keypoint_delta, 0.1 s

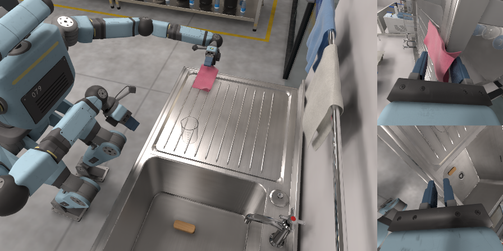R -209 796 674, 61 79 -7, 57 -50 -65, 17. L 107 921 1188, -28 35 -90, 10 94 33, 51. Camera 1831, 0 76 65, 100 0 0

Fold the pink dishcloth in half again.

R500500500500500501500500501 L502489506499491497501509503
